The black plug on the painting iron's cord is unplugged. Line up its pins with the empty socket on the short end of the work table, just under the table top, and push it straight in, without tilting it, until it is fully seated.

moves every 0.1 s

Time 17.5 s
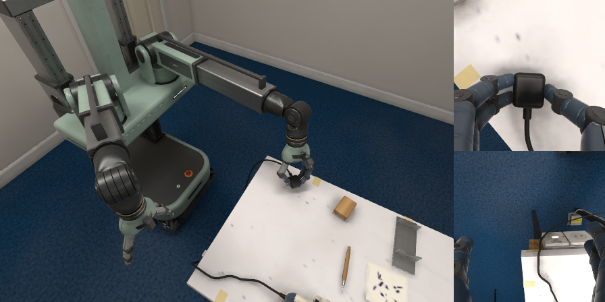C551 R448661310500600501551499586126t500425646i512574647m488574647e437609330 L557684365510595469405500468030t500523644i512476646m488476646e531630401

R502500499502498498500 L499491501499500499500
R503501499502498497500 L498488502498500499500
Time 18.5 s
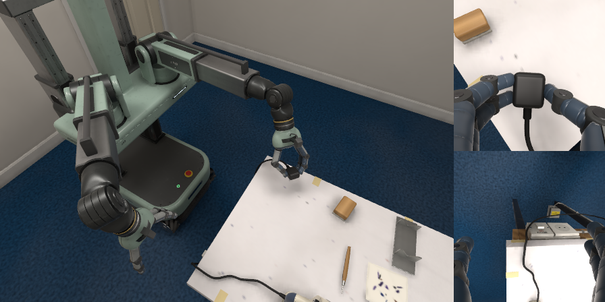C551 R453663307518598512536482591126t500425646i512574647m488574647e432612322 L552670366524582448406508468030t500523644i512476646m488476646e519625414

R507501494505492488500 L486487500481499488500
R508499494505492487500 L485488499481499488500
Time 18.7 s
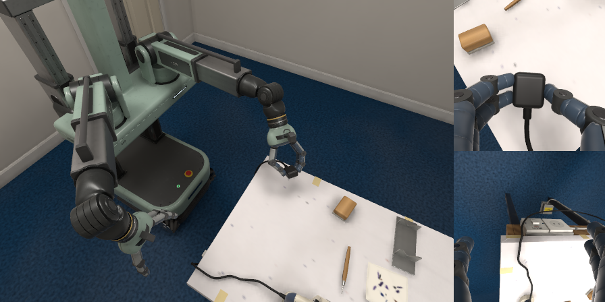C551 R454664306524596516530477592126t500425646i512574647m488574647e431613319 L549668366530573439406511467030t500523644i512476646m488476646e513628419

R507499493504493487500 L484488498482499489500
R507498493504493487500 L484489498483499489500
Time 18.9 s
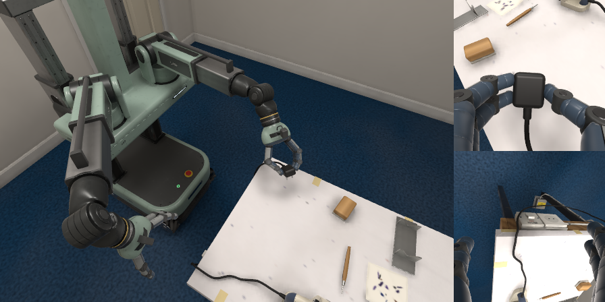C551 R455663304531593520524472593126t500425646i512574647m488574647e429614315 L546665366535564431407513465029t500523644i512476646m488476646e507631423

R507498493503493487500 L483491497483499489500
R506497492503493486500 L482493497483498490500
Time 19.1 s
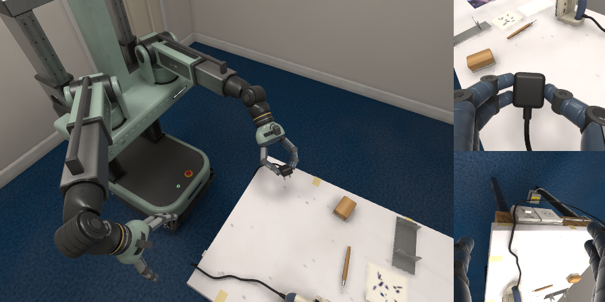C551 R457663303537590524518468593126t500425646i512574647m488574647e427616312 L543664365540554426409516463029t500523644i512476646m488476646e502634426

R505496491502494486500 L482493497484498491500
R504495490502494486500 L481494496485498491500
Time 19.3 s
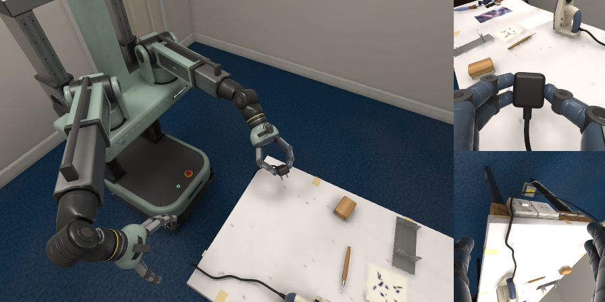C551 R457663301544586526511466593126t500425646i512574647m488574647e424617309 L540663364543544421410517460029t500523644i512476646m488476646e496638429

R504495490502494486500 L480494494485498491500
R503494490502495485500 L479496493485497492500
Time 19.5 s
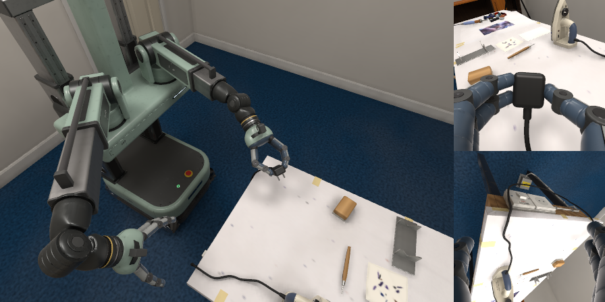C551 R458662299550582529504464593126t500425646i512574647m488574647e422618306 L536662363547534419412518457029t500523644i512476646m488476646e491642430

R502493489501495485500 L478496493486496492500
R501491489500496485500 L477496492486496493500
